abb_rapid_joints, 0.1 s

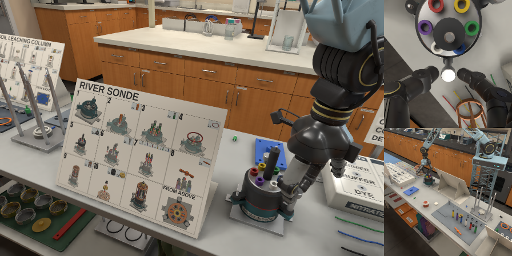R joints 58 47 -8 97 10 36 -24, 374 -624 131, 0 0 -100, 68 -73 0, 29, tips 0 -27 175, 30 123 159, 0 25 178, -30 121 160. Torso joints 604. Base. Camera 3 -413 480, 86 6 -51, 11 -99 6
MoveAbsJ [57.8,46.9,-7.7,97.3,9.7,36.4,-24.1], vmax, fine, tool0;
g_MoveTo 29.3;
Set_thumb [0.0,-27.1,175.3];
Set_index [30.3,122.8,158.8];
Set_middle [0.0,25.5,177.8];
Set_ring [-30.3,121.2,160.2];
Set_torso [604.5];
Set_base [0.0,0.0,0.0];

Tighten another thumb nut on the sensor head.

MoveAbsJ [61.5,46.7,-2.5,97.3,3.2,36.1,-40.3], vmax, fine, tool0;
g_MoveTo 29.0;
Set_thumb [0.0,-27.4,175.4];
Set_index [30.3,125.3,156.3];
Set_middle [0.0,25.6,177.8];
Set_ring [-30.3,126.0,156.3];
Set_base [0.1,0.0,0.0];
